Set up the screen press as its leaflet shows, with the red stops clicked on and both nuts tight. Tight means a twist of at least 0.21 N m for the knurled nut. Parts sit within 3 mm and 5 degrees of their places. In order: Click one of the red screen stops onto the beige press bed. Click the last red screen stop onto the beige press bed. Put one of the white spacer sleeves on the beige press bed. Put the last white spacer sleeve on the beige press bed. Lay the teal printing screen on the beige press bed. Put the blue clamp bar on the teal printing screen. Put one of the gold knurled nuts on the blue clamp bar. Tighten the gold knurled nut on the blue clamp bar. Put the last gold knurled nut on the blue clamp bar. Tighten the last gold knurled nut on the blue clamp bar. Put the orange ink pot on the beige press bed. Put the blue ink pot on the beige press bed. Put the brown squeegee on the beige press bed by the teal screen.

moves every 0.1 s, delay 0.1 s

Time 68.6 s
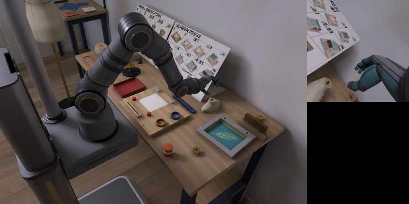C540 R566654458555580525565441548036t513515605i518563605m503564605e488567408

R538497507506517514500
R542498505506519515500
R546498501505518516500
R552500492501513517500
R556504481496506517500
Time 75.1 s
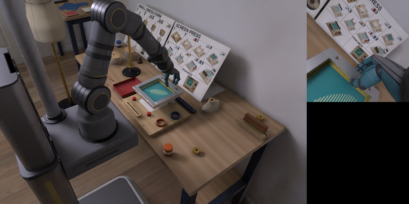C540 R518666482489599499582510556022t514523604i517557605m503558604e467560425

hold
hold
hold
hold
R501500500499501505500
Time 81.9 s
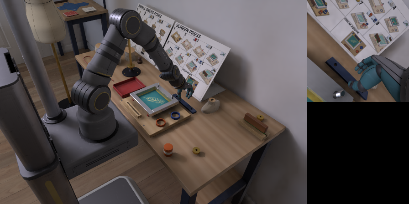C540 R538682475500600500584500554033t513517604i518562605m503563606e477572437

hold
hold
R501507500
R501514500i500501500m500499499
R501518500t500504500i500498500m500498499
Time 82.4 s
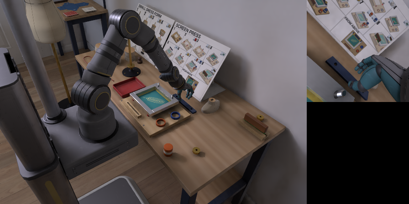C540 R538684475500600500584500554033t513517604i518562605m503563605e477573438

R500518500t500501500i500499500m500497500
R500513500t500504500i500496500m500496500
R499509500t500503500i500496500m500496500
Ri500496500m500495500
R500502499t500503500i500496500m500496500
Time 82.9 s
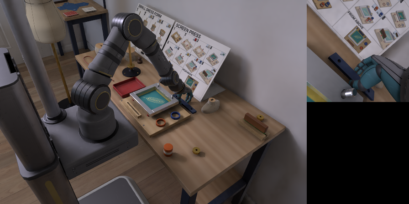C540 R538688476500600500584500554025t513521604i518558605m503558605e478576441

R501501499t500503500i500496500m500501500
Rt500499500i500496500
Rt500502500i500499500m500498500
Rt500509498i500495498m500495499
Rt501516496i500492497m500493498
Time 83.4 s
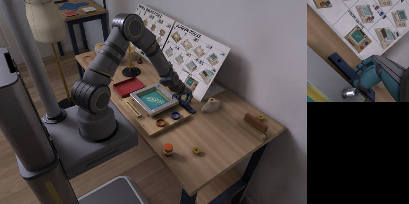C540 R538689476500600500584500554022t513521604i518555605m503556605e478577441

Rt501516495i500491497
Rt501516495m500494498
Ri499491497
hold
R501499500
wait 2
R499482500
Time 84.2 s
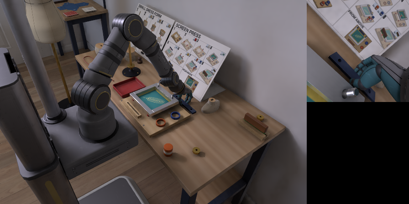C540 R538689476500600500584500554019t513523604i517555605m503555605e479577441

R497465500500499500500
R490448503
R482440506
R472439510
R463443514
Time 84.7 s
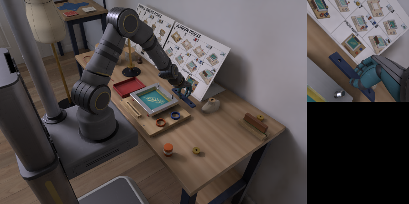C540 R534672477500600500584500555019t513523604i517555605m503555605e471566432

R453456518500499500500
R447472521
R453497519
R465516515
R480521508
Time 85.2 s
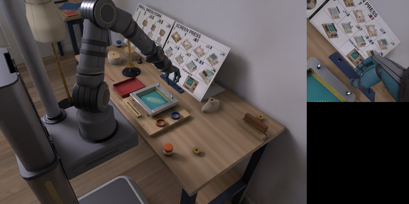C540 R517663484500600500583499555019t513523604i517555605m503555605e455561431

R491515504
R497507501
hold
hold
hold
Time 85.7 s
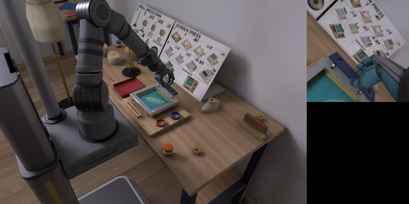C540 R515667485500600500583499555019t513523604i517555605m503555605e453563435

hold
R500500500499499500500
R500502500499498500500
R500504500
R500506500
R500507500
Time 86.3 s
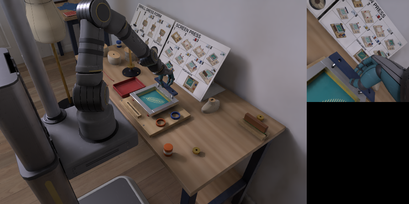C540 R515668485500600499582500557019t513523604i517555605m503555605e453563436

R500508499
R500509498503500500500
R500509497506500499500
R500508496508500499500e495506509
R500508497
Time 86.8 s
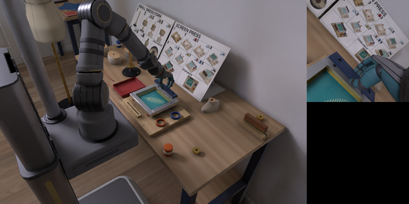C540 R515672485501600504582497557019t513523604i517555605m503555605e453565438

R500507497
R500508498
R500507499498500500500
R500507501494500501500
R501506501492500502500
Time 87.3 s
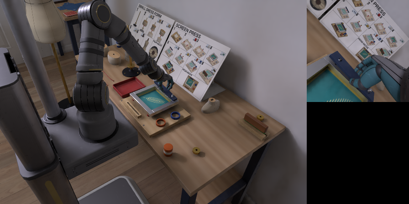C540 R514675485501600504582497557019t513524604i517555605m503555605e452567441

R501506501
R501504501496500501500
hold
Rt500514496
hold
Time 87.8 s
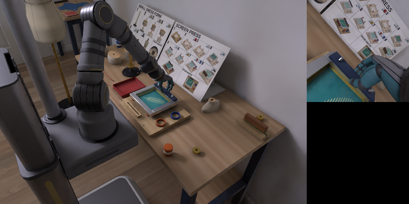C540 R515676485500600499582501557019t513523604i517555605m503555605e454568442

hold
Rt500507498i500495499m500497499
Rt500501500i500501500m500500501
R500499500t500499500m500501500
Rt500499500i500502500m500502500
Rt500498500i500502500m500502500
Rt500498500i500503500m500503500
Rt500496500i500504500m500505500
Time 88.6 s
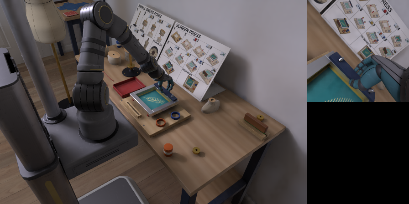C540 R514676485500600499582501557025t513521604i517558605m503558606e454568442

Rt500496500
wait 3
Ri500501500
hold
R501498499
R504489497500501500500
R508473494500502500500
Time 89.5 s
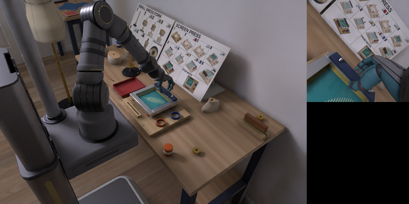C540 R514676485500600499582501557033t512517604i517562605m503562606e454567441

R518463486500504500500
R533462476500507500500
R545469464500509500500t500498500i500502500m501502499
R552477455500510500500
R553484448500510500500t500496500i500503500m500504500
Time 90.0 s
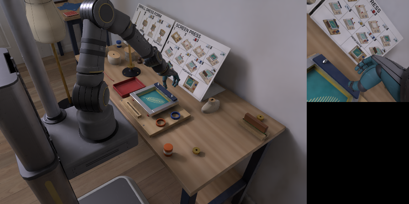C540 R526664476500600499587501550035t512516604i518564605m503564605e460561429

R551491442500510500500
R546497437500510500500t500496500i500504500m500504500
R542501432500511500500m500502500
R536504428500510499500t500497500i500503500m500503500
R529506424500510499500
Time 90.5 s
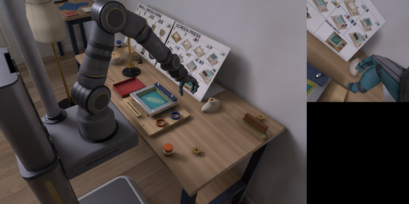C540 R543662453500600499593501538044t512511604i518568605m503568605e470559417

R521509423500508499500m500501500
R513510422500507500500
R504513422500505500500
R498515422
R492520424501500500500
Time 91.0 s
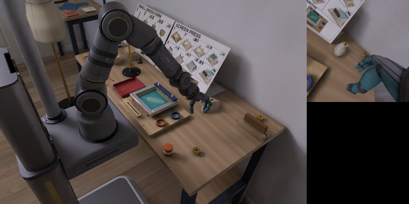C540 R548666425500600499595500530046t512510604i518569605m503569605e475559402

R488525426501497500500e508508451
R487531434501495500500
R487538445501494500500
R490536461500495500500
R494526477
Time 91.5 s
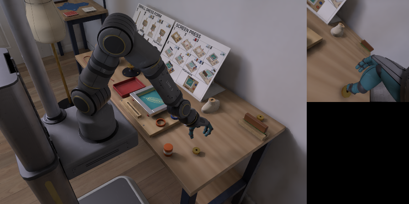C540 R544676402501600500594499535046t512510604i518569605m503569605e480564387

hold
R499505496
hold
hold
hold
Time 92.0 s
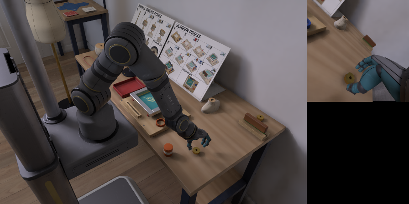C540 R542681398501600500593499537046t512510604i518569605m503569605e482565385

R500507501
R501514501t501503500i500497500m500497500
R501519501i500498500m500499500
R501519501t501508500i500495500m500498500
R501514500t500504500m500496500
R501509501t500504500i500495500m500495500
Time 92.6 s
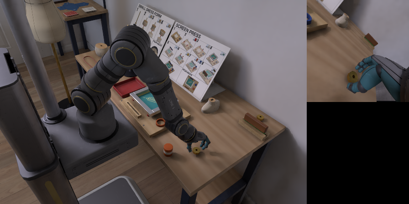C540 R543687399501600500593499537037t513516604i518564605m503566605e487569386

Rt500503500i500496500m500495500
R500502500t500503500i500496500m500495500
Rt500503500i500496500m500495500
Rt500504500i500496500m500495500
Ri500496500m500495500
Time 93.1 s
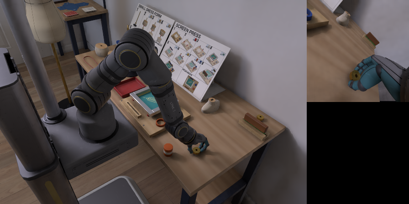C540 R543688398501600500593499537028t513519604i518559605m503559605e488570386

Rt500501500i501500500m500499500
Rt500506499i500497499m500499499
Rt501512497i500494498m500497498
Rt501515496i499491498m500496498
hold
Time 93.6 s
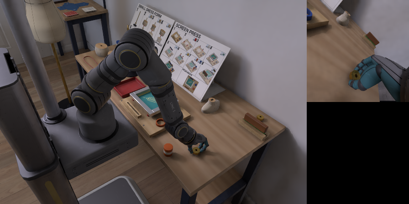C540 R543688398501600500593499537025t513521604i518558605m503558605e488570386

R502494504500498499500m501495499
R506484510500496495500t501512497
R510476521500493490500
R514474532500490485500t500511498
R515475542501488482500
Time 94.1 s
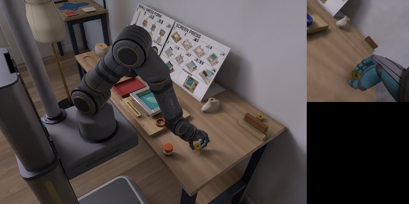C540 R545683403508600500591492542025t513521604i517558605m504558605e486567388

R514478549502487480500i500492498
R512480554503487480500
R509481558503486480500
R505482562503485483500
R499481567503484487500
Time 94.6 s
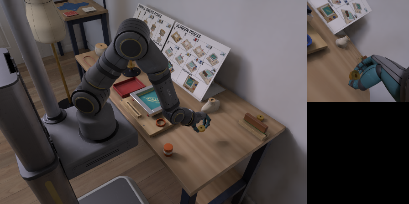C540 R550675426534594507575468557025t513520605i518557605m504557605e487566396

R492482569503483492500
R485483570502482497500
R478484568500482502500
R472484564498483508500
R467485558495484512500
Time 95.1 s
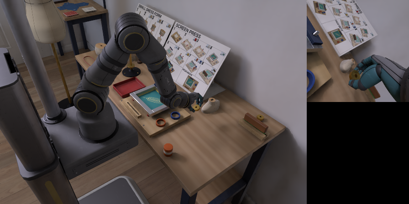C540 R544668451532594516561467572025t513520605i518557605m504557605e484564403

R463487552492484516500t502512497m500497499
R461491545490485517500
R459495541488486518500
R462499536488487516500
R465504531488489514500
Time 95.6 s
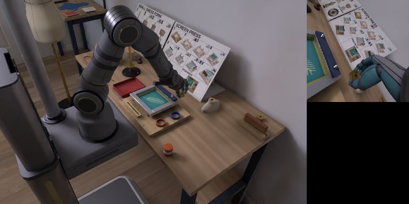C540 R528666468508599507550490586025t514520604i518557605m504557605e480562404

R473508523490484511500e537526466
R483506514493474506500e551547443
R493502506497464503500e556565429
R500496502500453501500e554583428
R502494500502444501500e547593443
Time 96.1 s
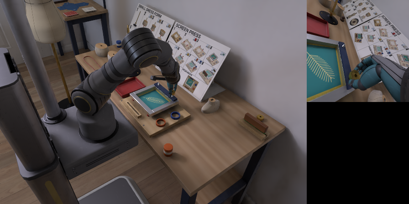C540 R522669472501600498521502598024t514520604i518558605m504557605e496577386

R502495500502437501500e541593468
R502497499502433501500
R501499499501431501500
R500500500501430501500
R499500500500430501500
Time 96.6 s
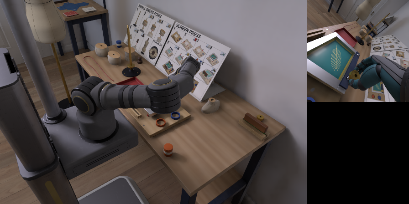C540 R523667471501600500442501581024t514521604i518558605m504557605e509606382

R499500501500430501500e515524561
R499500501499430501500
R499500502499430501500
R499499502499443500500
R499499502499462500500
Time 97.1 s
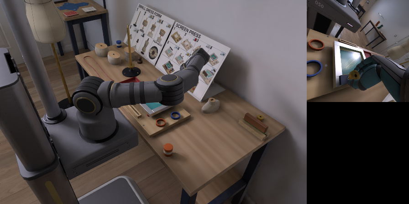C540 R524668471499600501400499501024t514521604i518558605m504557605e513613404

R499499501
R499499500
hold
hold
hold
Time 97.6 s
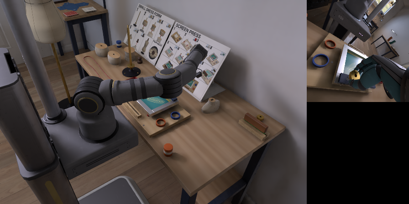C540 R523667471500600500401500490024t514521604i518558605m504557605e513613409

hold
hold
Re498488502
Re496476507
Re492464511
R500500500500500500500e489461515
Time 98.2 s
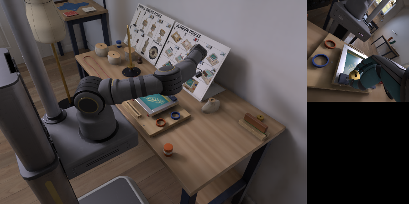C540 R523668471500600500401500490024t514521604i518558605m504557605e512607410

Re486461519
R501499499e484464521
Re483467523
Re481470524
Re480474526
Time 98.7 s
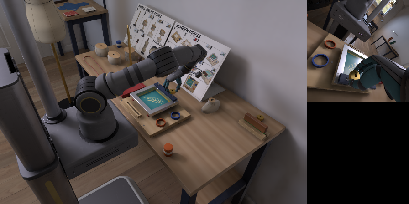C540 R523668471499600500401499489024t514521604i518558605m504557605e506594418

Re479478528
Re479482528
Re479486528
R501498500
hold
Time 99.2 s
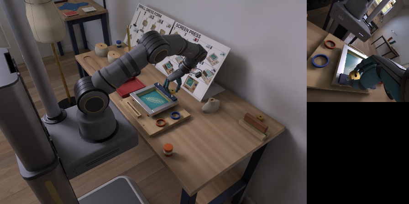C540 R523668471499600500401499490024t514521604i518558605m504557605e499587428

hold
hold
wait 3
R501500500
R501502500
R501504500
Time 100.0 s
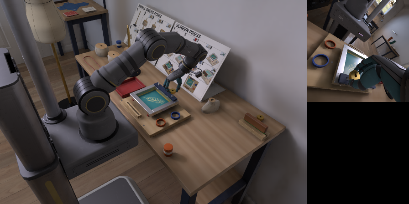C540 R523667471500600500401500490024t514521604i518558605m504557605e498587429

R500505500
R500506500
R500507499
R501507499
R501507498
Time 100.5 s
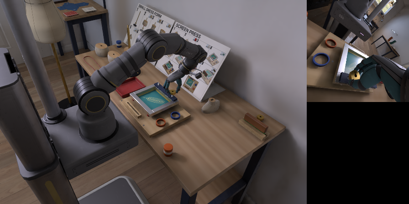C540 R523670471500600500401500490024t514521604i518558605m504557605e498588430

R501506499
R501504499
hold
hold
hold
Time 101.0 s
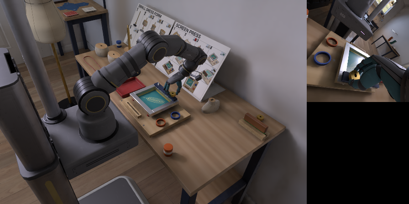C540 R524672471500600500401499490024t514521604i518558605m504558605e499589430

R500500499500523500500
R500500499500546500500t500514496i499490498m500495499e496478480
R500500499500567500500t500515496
R500500499500576500500t501515496
R501499500501579500500i499490497
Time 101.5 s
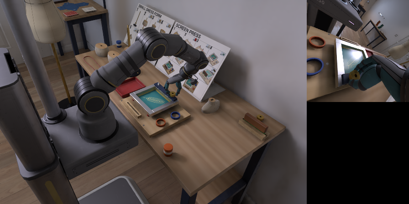C540 R523672471500600500409500542024t513521604i518557605m503557605e497582423

R501499500501580500500
R501499500501580500500
R501499500500580500500
R501499500500578500500
R502499500500575500500e473476484
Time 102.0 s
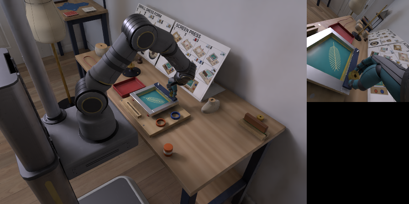C540 R523672472501600501499499600024t514519605i517556605m503555605e487568413

R501499498500564500500e480483488
R500500497499550501500i500493498m500499499
R499501497498538502500
R499501498498531501500t501519495
R499501499499529501500
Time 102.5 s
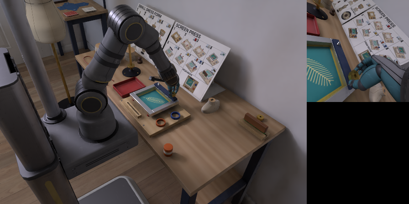C540 R523672472500600500557500582024t512521604i518558605m503557605e479562415

R500500500500528500500
R501500500500529500500t503515496i499489497m500496499
R501500500500530500500
R501500500500532499500
R501500500500533499500
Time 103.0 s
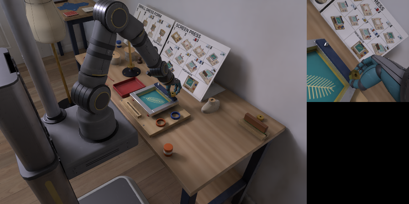C540 R523672472499600500584501555023t513522604i518559605m503557605e465562429

R501500501499536499500
R501499501499547499500
R501499501499561499500
R501499501499572498500
R501499501499578498500
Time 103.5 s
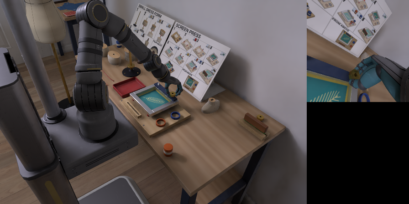C540 R523672472498600500600502499023t513522604i518559605m503557605e447569445

R501500501499580498500
R501500500499580498500
R501501499499580499500
R501501499499580499500t501510497i499492498m501497499
R501501499499580500500t500503500i500498500m500499500
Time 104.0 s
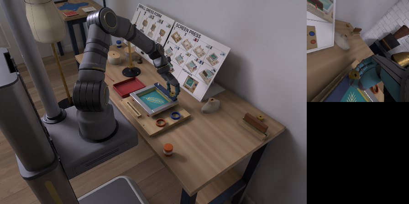C540 R523672472500600500550500414024t513522604i518558605m503557605e461577451

R502500499499570501500t500499500i500501500m500501500e582527481
R502500499500530501500i500502500m500502500e562511473
R503499499500486500500t500499500i500502500m500503500
R503498499501449500500t501499500i500502500m500504500
R502498500501430500500t501494500i500506500m500507500
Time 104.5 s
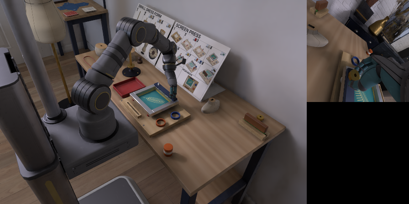C540 R524672471500600499520499402030t513518605i518561605m503559605e480580443

R501498501501422500500t501492499i500506500m500507500
R500498501500420500500m500506500
R499499501500419500500t500497500
R498499501500420500500
R498499500500421500500
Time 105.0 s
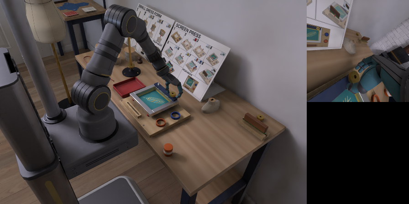C540 R524672472501600500594499465044t513511604i518567605m503567605e473567433

R498499500500423500500t499501500
R497500499500430501500e500487469
R496502498499437502500e514493465
R496503497499443502500e529499457
R497502497499445502500e540506448
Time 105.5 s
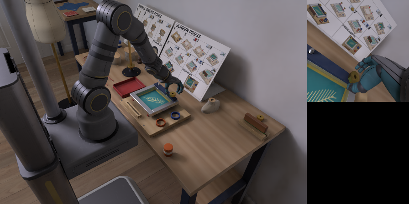C540 R523672472501600500585499552043t512511604i518567605m503567605e473562420

R499500498500445501500
R501498499501443501500
R504496500502437500500
R506495500503430500500
R507495499503425500500
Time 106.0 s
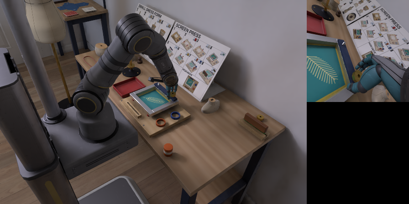C540 R521673472499600498514502599043t512511604i518567605m503567605e491570398

R507496498503422500500e546559472
R507498498502422500500e541558496
R506499499502421500500t500503500i500497500m500497500e535554518
R504500500501421501500t500505500i500495500m500495500
R504500500500420501500
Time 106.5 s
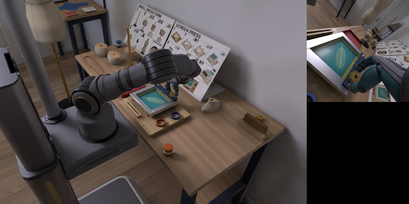C540 R523672471501600500423501564037t512514604i518564605m503564605e506590395

R503500500500420501500t500505500i500496500m500496500
R503500500499426501500t500504500i500496500m500496500
R502500500499446501500t500504500i500496500m500496500
Rt500504500i500496500m500496500
Rt500504500i500496500m500496500
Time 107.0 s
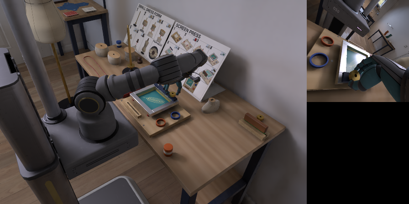C540 R524672471500600500400500494028t513519604i518559605m503559605e510601413

Rt500499500i500501500m500496500
Rt500503500i500498500m500499500
Rt500510498i499494499m501498499
R501500500500505500500t501513497i499492498
R500500500500525500500t500511497m500497499
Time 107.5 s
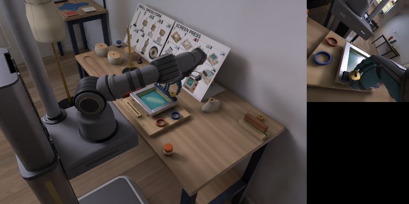C540 R524672471500600500400500492025t513521604i518558605m504558605e510602414

R500500499500547500500t501512497i500491498m500495499
R500499499500566500500
R500499499501575500500t501512497
R500499499501579501500t501514496i499490497m500495498e483463445
R500499499501581501500t501516496i499489497m500494498
